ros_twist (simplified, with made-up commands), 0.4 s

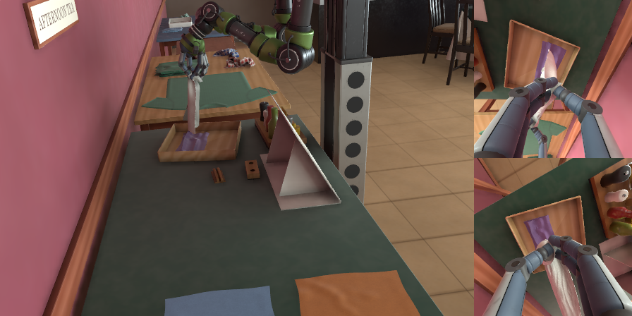R 431 -207 276, -10 2 -99, -93 35 10, 0, tips 0 -4 145, 12 2 146, -12 3 148. L 467 -28 330, 15 -9 -98, 99 6 15, 0, tips 0 6 145, 12 -1 147, -12 -3 148. Base. Camera 460 1632 743, -8 -90 -42, -99 12 -7

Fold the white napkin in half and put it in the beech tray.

right_twist: {linear: {x: 0.000, y: 0.002, z: 0.000}, angular: {x: 0.00, y: 0.00, z: 0.00}}
right_gripper: {position: 0.000}
right_thumb: {thumb_x: 0.000, thumb_y: 0.000, thumb_z: 0.000}
right_index: {index_x: 0.000, index_y: 0.000, index_z: 0.000}
right_middle: {middle_x: 0.000, middle_y: 0.000, middle_z: 0.000}
left_twist: {linear: {x: 0.001, y: 0.003, z: -0.005}, angular: {x: 0.02, y: 0.00, z: 0.00}}
left_gripper: {position: 0.000}
left_thumb: {thumb_x: 0.000, thumb_y: 0.000, thumb_z: 0.000}
left_index: {index_x: 0.000, index_y: 0.000, index_z: 0.000}
left_middle: {middle_x: 0.000, middle_y: 0.000, middle_z: 0.000}
cmd_vel: {linear: {x: 0.000, y: 0.000}, angular: {z: 0.000}}
